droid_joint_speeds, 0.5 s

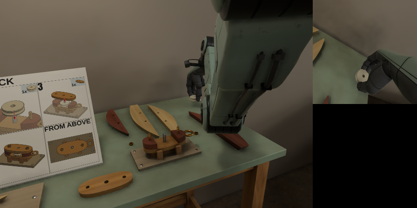R joints 78 40 80 12 -85 -18, 290 -685 55, 0 0 -100, 54 -84 0, 44, tips 20 22 149, 31 84 150, 8 85 150, -13 50 71. Torso joints 570. Base. Camera 105 232 378, 36 -86 -36, -93 -36 -6

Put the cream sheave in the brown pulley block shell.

[0.00, -0.01, 0.00, 0.00, 0.02, 0.00, 0.75, -0.002, 0.001, -0.001, 0.000, 0.000, 0.000, 0.000, 0.000, 0.000, 0.000, 0.003, -0.008, 0.027, 0.000, 0.000, 0.000]
